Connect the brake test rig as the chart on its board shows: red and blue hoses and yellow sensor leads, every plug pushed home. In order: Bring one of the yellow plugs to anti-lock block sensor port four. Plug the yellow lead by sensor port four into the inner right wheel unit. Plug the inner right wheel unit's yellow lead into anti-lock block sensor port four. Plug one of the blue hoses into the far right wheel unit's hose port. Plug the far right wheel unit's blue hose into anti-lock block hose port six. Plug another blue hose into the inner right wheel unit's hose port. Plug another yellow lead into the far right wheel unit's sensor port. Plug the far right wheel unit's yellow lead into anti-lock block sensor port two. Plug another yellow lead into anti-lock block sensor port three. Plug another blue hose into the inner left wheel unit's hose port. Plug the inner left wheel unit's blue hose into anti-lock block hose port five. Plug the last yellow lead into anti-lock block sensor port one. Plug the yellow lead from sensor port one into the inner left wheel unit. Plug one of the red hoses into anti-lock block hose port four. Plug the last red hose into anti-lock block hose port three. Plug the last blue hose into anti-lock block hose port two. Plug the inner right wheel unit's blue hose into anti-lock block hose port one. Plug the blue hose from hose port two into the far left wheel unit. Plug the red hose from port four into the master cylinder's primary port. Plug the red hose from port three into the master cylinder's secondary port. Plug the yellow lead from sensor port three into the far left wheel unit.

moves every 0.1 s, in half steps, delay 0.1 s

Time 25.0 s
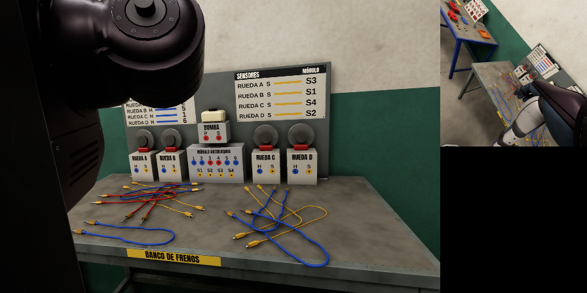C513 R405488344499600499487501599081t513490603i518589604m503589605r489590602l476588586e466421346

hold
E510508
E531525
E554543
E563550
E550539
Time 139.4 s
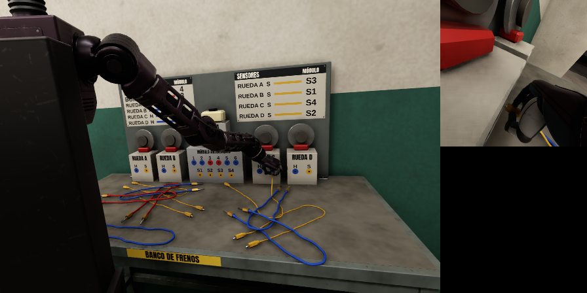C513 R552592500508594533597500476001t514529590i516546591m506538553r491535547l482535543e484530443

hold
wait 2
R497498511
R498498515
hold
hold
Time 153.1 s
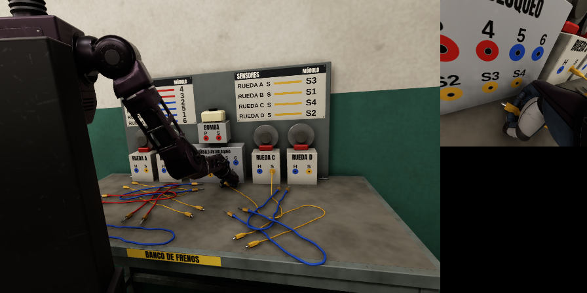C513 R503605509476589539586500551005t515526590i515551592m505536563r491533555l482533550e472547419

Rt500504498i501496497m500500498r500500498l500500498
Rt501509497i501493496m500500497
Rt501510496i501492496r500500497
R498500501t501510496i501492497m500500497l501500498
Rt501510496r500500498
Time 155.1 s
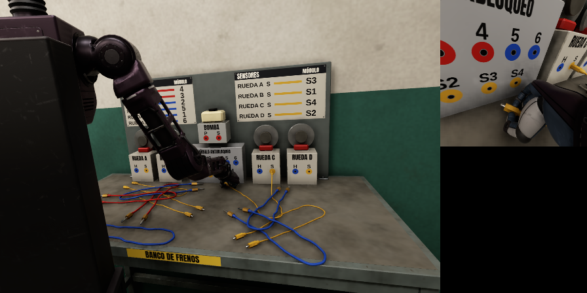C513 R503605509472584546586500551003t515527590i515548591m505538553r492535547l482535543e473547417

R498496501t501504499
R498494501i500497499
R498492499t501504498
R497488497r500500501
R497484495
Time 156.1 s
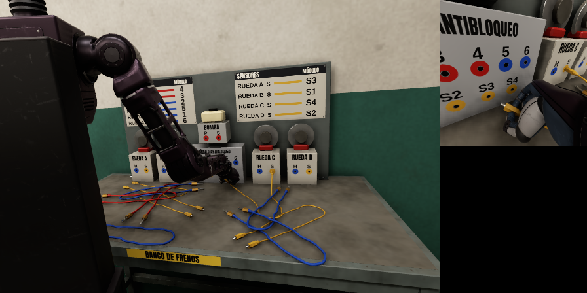C513 R502600507470581551587500550003t515527590i515548592m505538553r491536548l482535543e473548412

R499496496496526499500
R501496496496528499500
R503498495496528499500t501506497i501495497r500500499e459508519
R503498495495530497500t501507497i501494497e472504518
R505498495493530498500t501506498i501495498e481502515
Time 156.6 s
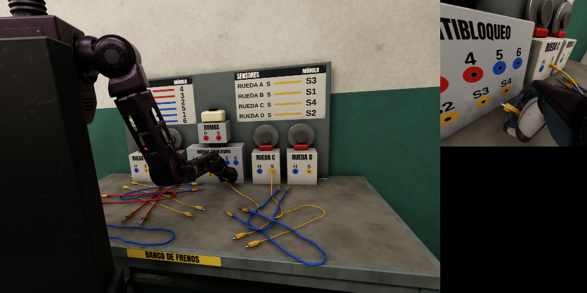C513 R503599506482582554596502530003t515527590i515548591m505538553r491536548l482535543e461551415

R505496497496530499500t500504498i500497499e486500518
R505496497496528499500e491500519
R505496497496528499500e494498518
R503496497496528499500e499496521
R503496497496530499500e502494522
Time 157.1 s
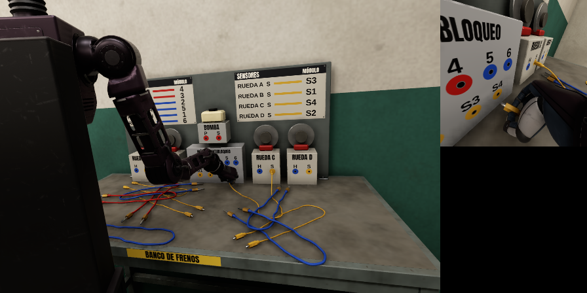C513 R505598505496585553600501504003t515527590i515548592m505538553r491536547l482535543e458551419

R504498499493530498500e503494526
R502498499493528498500e505492528
R500498500496526499500e507492525
R499498504498518499500e506492523
R500500508
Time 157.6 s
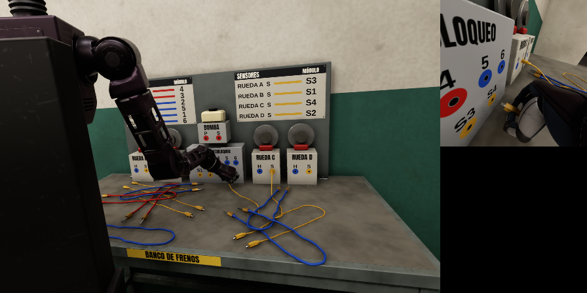C513 R506598505510587549598500480003t515527590i515548592m505538553r491536547l482535543e458550425

hold
R499500502
R498498501
hold
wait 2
R499500502500502500500
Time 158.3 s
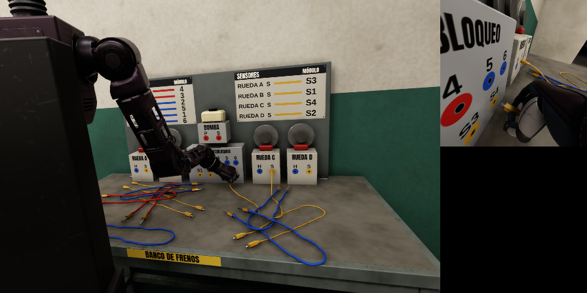C513 R507598506512587548597500476003t515527590i515548592m505538553r491536547l482535543e459549428

R499500504
R500500506499504502500
R500502506
R500502508498504501500
R500500508
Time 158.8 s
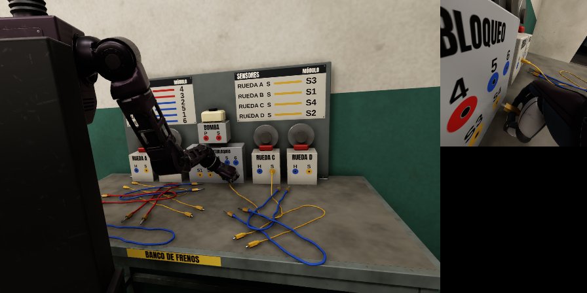C513 R507598508512588547597500474003t515527590i515548592m505538553r491536547l482535543e459548430

R500498506498502501500
R501500502498502501500
R501500502
R499498502
R499498502
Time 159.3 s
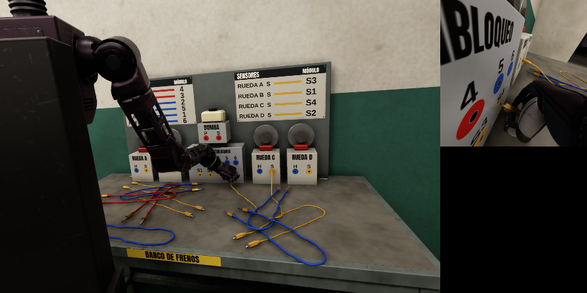C513 R507599509513588545596500472003t515527590i515548592m505538553r491536547l482535543e459547433

R499498502
R499498504t502504499i501495498l500500501
R499498504
hold
R499498504t502506498i501495497
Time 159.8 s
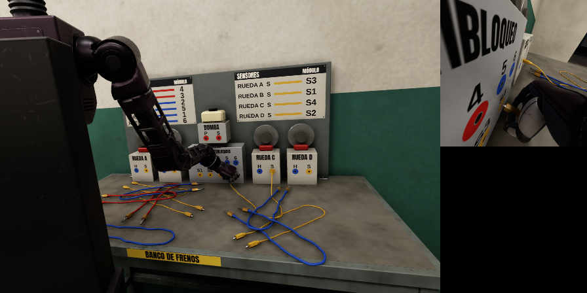C513 R507598510513588545596500472003t515527590i515548592m505538553r491536547l481535543e459546434

Rt502507498i501494497
R498498501t502508497i501493496l500501500
Rt502508497i502492496
Rt502509497
hold
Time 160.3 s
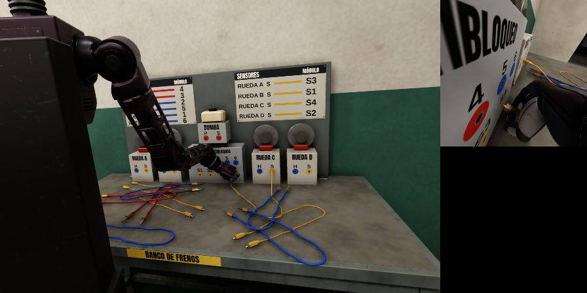C513 R507598510513588545596500472002t515528590i516548591m505538553r491536547l481535543e459546434

hold
R498498501
Rt502509496i500490495
R498496501504500499500t502509495i500489494
R498496501506500498500
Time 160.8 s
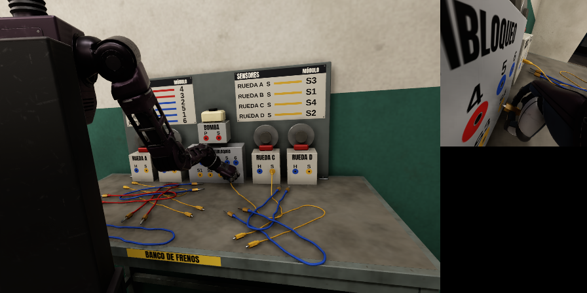C513 R507598510513588546596500472001t515529590i516548592m505538553r491536547l481535543e459546434

R498496501508500498500i501490494
R497496503508500498500
R497494503508500498500i497489493
R495494503507500496500
Rt501510495i497490494
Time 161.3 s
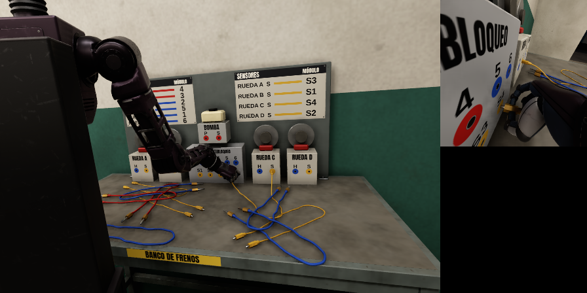C513 R508598510514585551596501472001t515529590i520547592m505538553r491536547l481535543e458547432

hold
hold
R497498505
R498498507t503516491i501484490
Rt504523485i502479483
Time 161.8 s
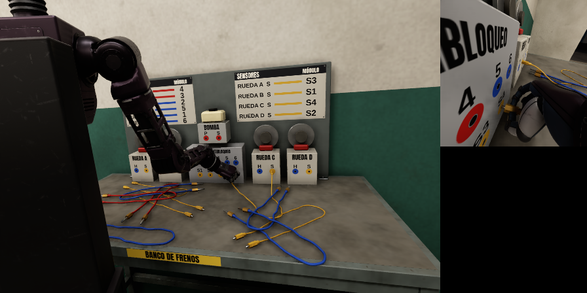C513 R508598510515584552596500472001t514529590i518547592m505538553r491536547l481535543e458548432

Ri503478483
R497498505i505478483
hold
hold
hold
hold
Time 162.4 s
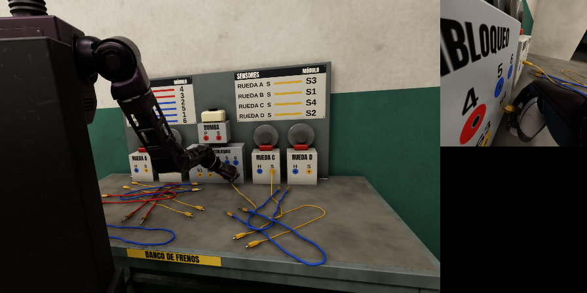C513 R508598511515584552596500472000t512530590i516547591m505538553r491536547l481535543e458547432

R497498505
R496498507
R496498509
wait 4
R496498509
R497498513
hold
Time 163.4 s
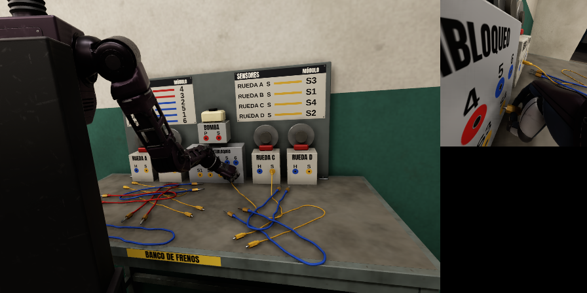C513 R508598511515584552596500472000t511530589i515547591m505538553r491536547l481535543e458547433

hold
hold
hold
hold
R497498513
R498500515
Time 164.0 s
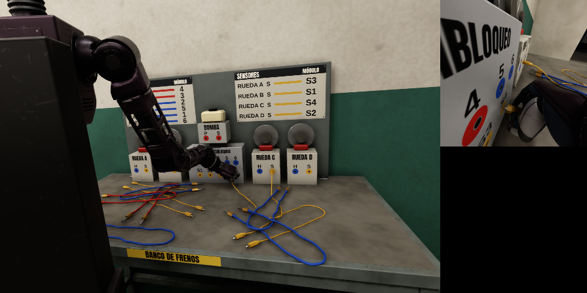C513 R508598511515584552596500472000t511530589i515547591m505538553r491536547l481535543e458547433

hold
R496500516
hold
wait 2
R496498518
R495498522
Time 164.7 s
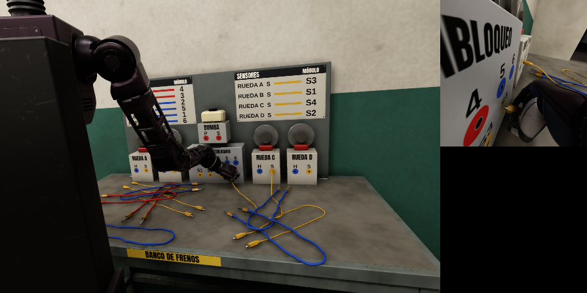C513 R508598511515584552596500472000t510531589i515547591m505538553r491536547l481535543e458546434

hold
R495498520502498499500
hold
hold
hold
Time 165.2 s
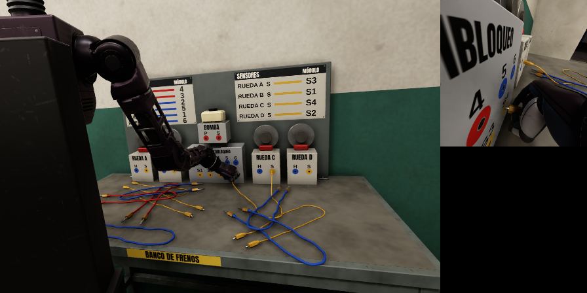C513 R508598512515584552596500472000t509532588i515547591m505538553r491536547l481535543e458546435

R495498520
R495498522
hold
R495496522
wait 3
R495496522
R495496526
hold
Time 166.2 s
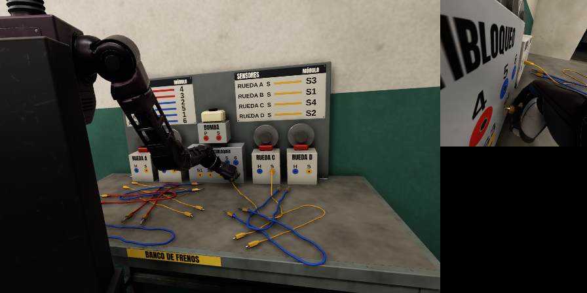C513 R508598512515584552596500472000t508532587i515548592m505538553r491536547l481535543e459546435

hold
hold
hold
hold
R494496518
R493496512
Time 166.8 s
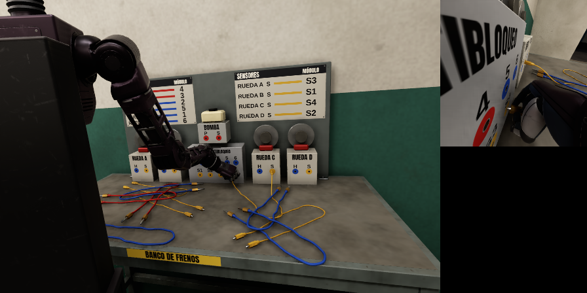C513 R508598513515584552596500471000t507532587i515548592m505538553r491536547l481535543e459546436

R492496508
R491496506
R490496503t510520488i506476481
R490496501
hold
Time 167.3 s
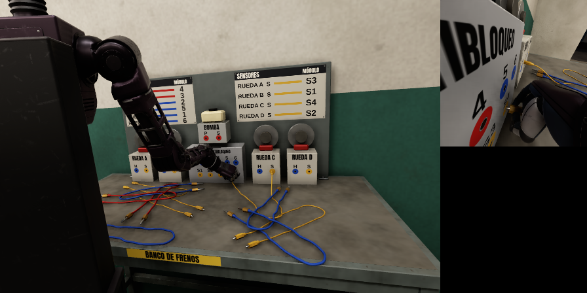C513 R508598512515584553596500472000t508532588i515548593m505538553r491536547l481535543e458547434

hold
hold
hold
hold
Rt508518490i505478484l501500499
Rt507515493i504481487
